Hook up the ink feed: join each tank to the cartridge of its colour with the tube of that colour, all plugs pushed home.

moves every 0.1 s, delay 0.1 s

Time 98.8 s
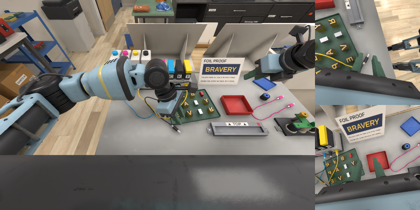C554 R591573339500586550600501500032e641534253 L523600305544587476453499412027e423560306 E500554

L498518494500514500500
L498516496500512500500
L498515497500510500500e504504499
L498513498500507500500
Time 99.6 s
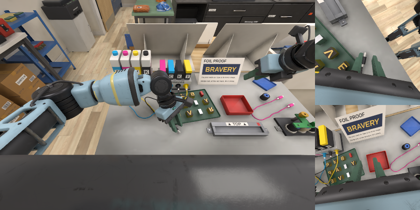C554 R591573339500586550600501500032e641534253 L522611303536587465431499428027e427566305 E500554

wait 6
L501502501
L501503502
L501505501
L500507501
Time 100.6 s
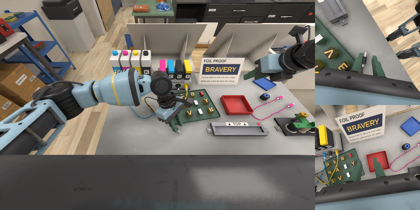C554 R591573339500586550600501500032e641534253 L522612303536587465431499427027e427566305 E500554

L500510501500501500500
L501511501
L501512501
L500511501501500499500
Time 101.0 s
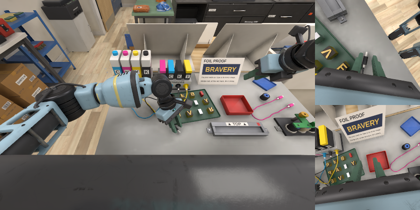C554 R591573339500586550600501500032e641534253 L522616303536587465431499428027e428568304 E500554

L497509501
L494506501500500500500
L493503500
L493501500
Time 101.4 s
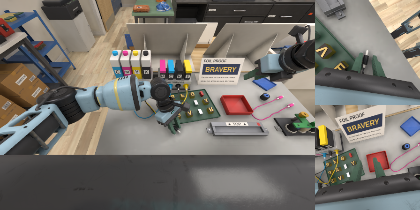C554 R591573339500586550600501500032e641534253 L521619304536587465430500428027e427570303 E500554

L494501499
L495500499
hold
hold
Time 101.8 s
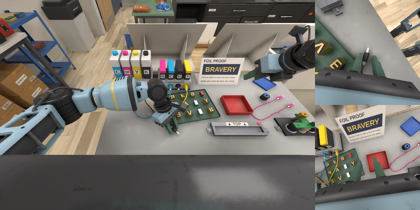C554 R591573339500586550600501500032e641534253 L518620303536587465430500428027e424571303 E500554

hold
hold
hold
hold
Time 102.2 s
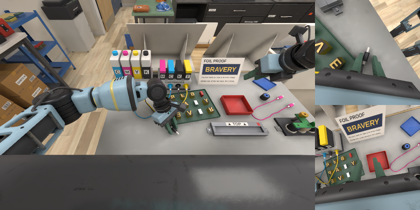C554 R591573339500586550600501500032e641534253 L518620304536587465430500428027e424571303 E500554

hold
hold
hold
hold
L500500500500500500473
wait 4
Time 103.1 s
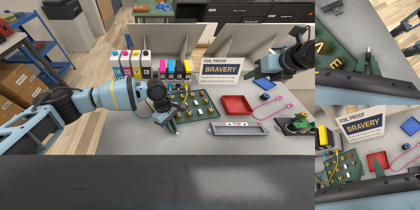C554 R591573339500586550600501500032e641534253 L518620304536587465430500428013e424571303 E500554

hold
L499497499500499500500
L498493498500498500500
L496488498500496500500
L495485497500494500500
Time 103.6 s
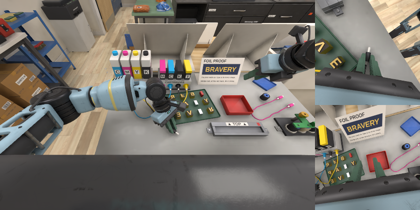C554 R591573339500586550600501500032e641534253 L517618303537587466432500427013e423570303 E500554

L492482496500491500500e484490500
L490481495500489500500
L489480497500486500500
L489481499500484500500
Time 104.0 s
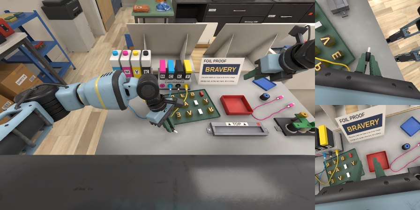C554 R591573339500586550600501500032e641534253 L514610301541587472444500417013e417566303 E500554

L487483500499483500500
L486487501499483500500
L485489501500482500500
L485491500500482500500e479492493
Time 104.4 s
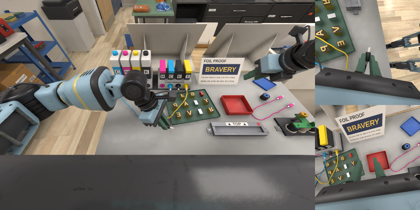C554 R591573339500586550600501500032e641534253 L508603302547587483467500406013e407563300 E500554

L487493501500483500500
L488495502500483500500
L488497503500483500500
L487497504500483500500
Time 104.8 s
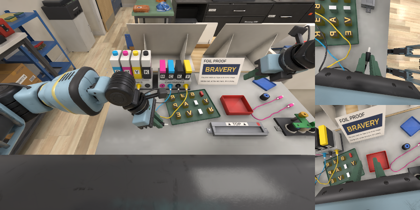C554 R591573339500586550600501500032e641534253 L502600302550586496493500400013e399561298 E500554

L488497506500482500500
L489497508500482500500
L489497509500482500500
L489497509500483500500
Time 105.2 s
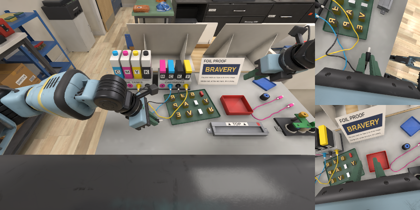C554 R591573339500586550600501500032e641534253 L497599305549586510519500402013e394561295 E500554

L490497510500483500500
L491497511500482500500
L492497513500482500500
L493498514500482501500e501497502
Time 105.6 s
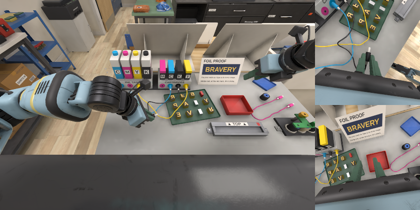C554 R591573339500586550600501500032e641534253 L493598309545586522545500410013e392561293 E500554

L494498516500483501500
L495498517500483500500
L495498518500482500500
L496498519500482500500
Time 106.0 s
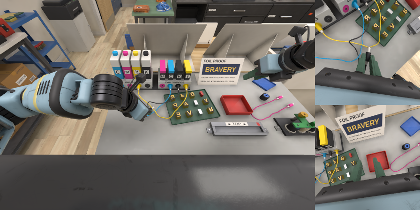C554 R591573339500587550600501500032e641534253 L490597317538587533566500425013e393561294 E500554

L497498519500483500500
L496499520500483500500
L496499521500482500500
L497499523500482501500e512497508
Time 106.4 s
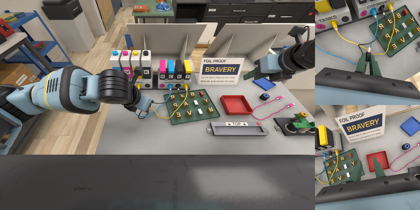C554 R591573339500586550600500500032e641534253 L489597325528587542584499445013e397561296 E500554

L496500525500483501500
L495502528500483500500
L495504530499483500500
L495506532499484500500
